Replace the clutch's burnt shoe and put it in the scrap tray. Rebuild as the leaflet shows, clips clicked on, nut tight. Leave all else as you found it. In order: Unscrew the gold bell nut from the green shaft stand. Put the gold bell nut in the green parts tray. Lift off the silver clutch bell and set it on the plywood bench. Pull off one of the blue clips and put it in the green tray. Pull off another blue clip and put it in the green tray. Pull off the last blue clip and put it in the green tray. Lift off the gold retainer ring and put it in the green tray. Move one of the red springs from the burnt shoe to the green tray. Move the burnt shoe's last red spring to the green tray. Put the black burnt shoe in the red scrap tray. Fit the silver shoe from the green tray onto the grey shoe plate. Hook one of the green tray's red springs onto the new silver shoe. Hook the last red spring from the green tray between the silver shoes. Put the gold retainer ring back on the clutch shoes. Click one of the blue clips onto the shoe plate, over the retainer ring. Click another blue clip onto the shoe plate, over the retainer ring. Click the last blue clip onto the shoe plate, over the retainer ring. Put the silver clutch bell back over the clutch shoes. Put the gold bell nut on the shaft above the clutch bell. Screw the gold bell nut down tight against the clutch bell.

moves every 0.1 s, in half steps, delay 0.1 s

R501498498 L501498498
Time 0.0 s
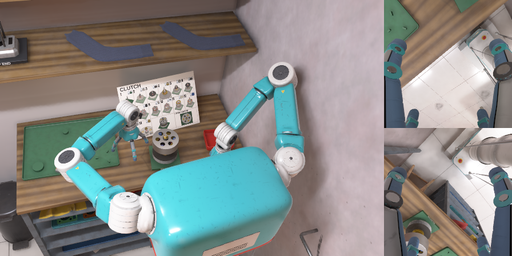C549 R556811466500600500407500463126t500427623i572500623m500572623r428500623e604716502 L463813491500600500593500537126t500573623i573500623m500427623r427500623e422769431

L501496498 B500500503
B500500510
B500500521
R499496497 B500501532
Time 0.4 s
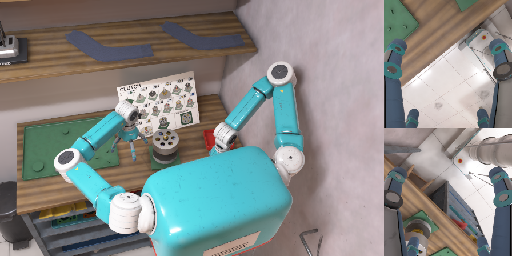C549 R556811467500600500408500462126t500427623i572500623m500572623r428500623e603716502 L461813490500600500592500539126t500573623i573500623m500427623r427500623e422769430

L499498494 B500502540
B500503549
L498498499 B500504556
R498498499 B500506563
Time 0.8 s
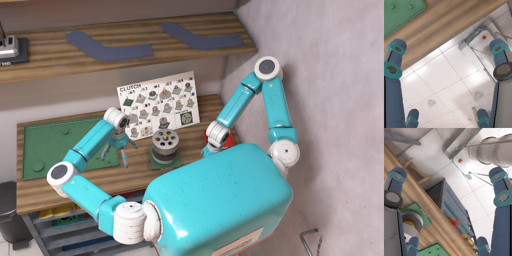C549 R547811468500600500413500450126t500427623i572500623m500572623r428500623e592716509 L451813478500600500587500550126t500573623i573500623m500427623r427500623e420769417

B500508568
L499496497 B500510572
B500512576
B501515578
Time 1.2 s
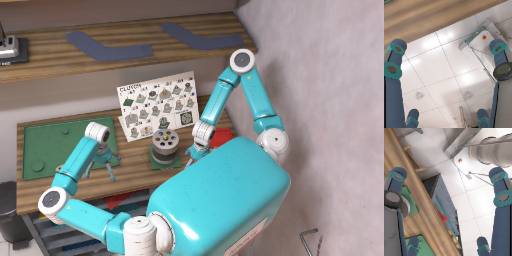C549 R534811468500600500425500433126t500427623i572500623m500572623r428500623e569716517 L438813458500600500574500567126t500573623i573500623m500427623r427500623e420769392

B502518579
B503520578
B504522574
B504525566
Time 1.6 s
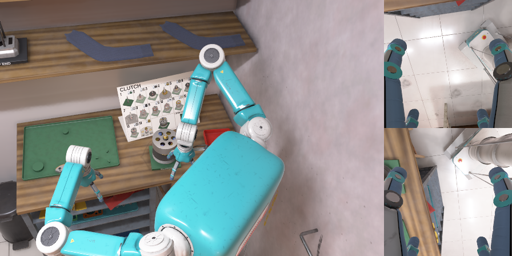C549 R518811465500600500445500417126t500427623i572500623m500572623r428500623e540716521 L427813431500600500555500583126t500573623i573500623m500427623r427500623e426769363

B503528556
B503530552
B502532548
L498498499 B502534538
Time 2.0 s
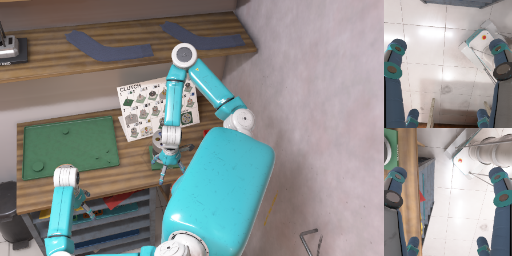C549 R505811461500600500462500407126t500427623i572500623m500572623r428500623e514716520 L422813410500600500537500593126t500573623i573500623m500427623r427500623e436769341

B501536533
B501538523
B500539515
L503496499 B500540506
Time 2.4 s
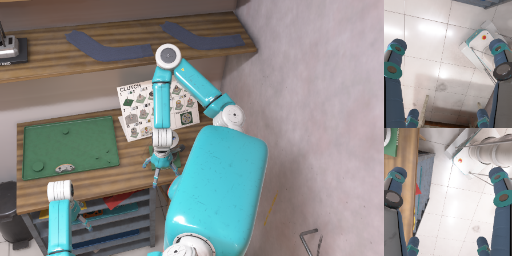C549 R498811458500600500472500404126t500427623i572500623m500572623r428500623e500716517 L421813399500600500528500596126t500573623i573500623m500427623r427500623e443769331

hold
hold
hold
hold
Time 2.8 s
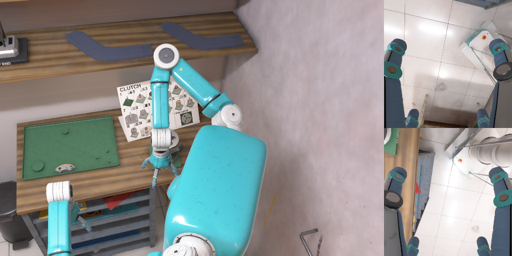C549 R497811458500600500472500404126t500427623i572500623m500572623r428500623e498716517 L420813399500600500528500596126t500573623i573500623m500427623r427500623e443769330

hold
hold
hold
B500500500
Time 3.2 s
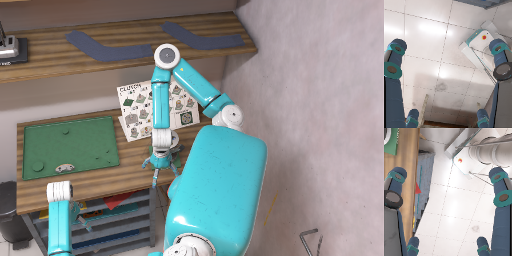C549 R497811458500600500472500404126t500427623i572500623m500572623r428500623e499716517 L421813399500600500528500596126t500573623i573500623m500427623r427500623e443769331

R503496499 L503498499
Re504500500 L501502498e498500499
R501496498 L505508496e498502496
Re506504502 L504510493e499508494
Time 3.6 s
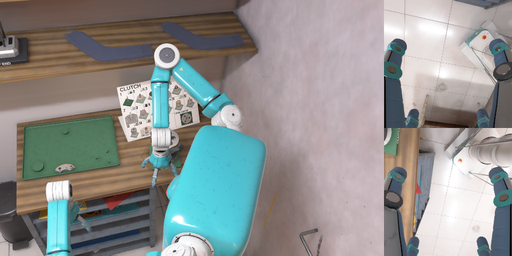C549 R497811458500600500471500404126t500427623i572500623m500572623r428500623e499716518 L420814399500600500528500596126t500573623i573500623m500427623r427500623e442769331

Re508504503 L502512497e499512497
Re512506503 L502520501e497516501
Re514508504 L501524503e497520501
R503496499e516508505 L502526501e497524501
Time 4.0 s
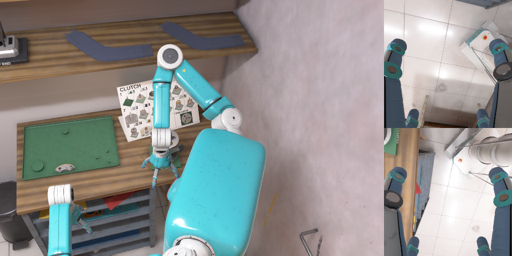C549 R497811458500600500472500404126t500427623i572500623m500572623r428500623e501717518 L420819399500600500528500596126t500573623i573500623m500427623r427500623e442771330

Re518510505 L503526499e497526501
R504496500e520512506 L502530501e497530501
Re522514507 L501534503e499532502
Re522516507 L502538501e498534499
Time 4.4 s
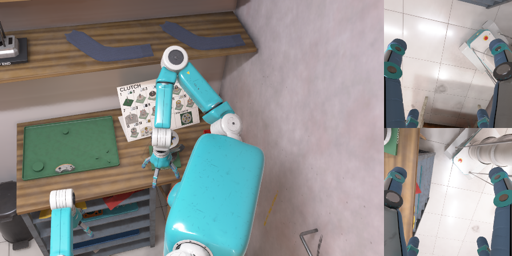C549 R497811458500600500472500404126t500427623i572500623m500572623r428500623e505719519 L421826399500600500528500596126t500573623i573500623m500427623r427500623e442777330

Re523518505 L501538498e498534499
Re523518505 L501538498e498536499
Re523520505 L503540499e498538499
R503496499e523522505 L503540499e498538499
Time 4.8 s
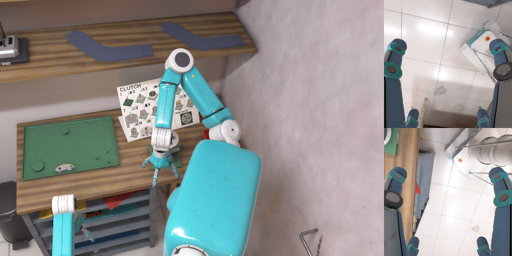C549 R497811458500600500472500404126t500427623i572500623m500572623r428500623e510723520 L421835399500600500528500596126t500573623i573500623m500427623r427500623e442785330

Re523524505 L501540498e498538499
Re523524505 L501542498e498540499
Re521526504 L503540499e498538499
Re520526506 L502536501e497536501
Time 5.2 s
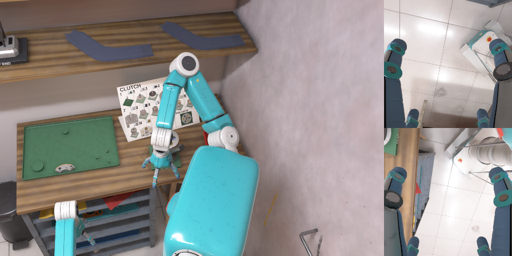C549 R497811458500600500472500404126t500427623i572500623m500572623r428500623e515728522 L421845399500600500528500596126t500573623i573500623m500427623r427500623e441793330

Re518526505 L502534501e497536501
Re517526504 L503534499e498536499
R503498499e515526503 L501534498e498536499
Re515526503 L500532500e497534501
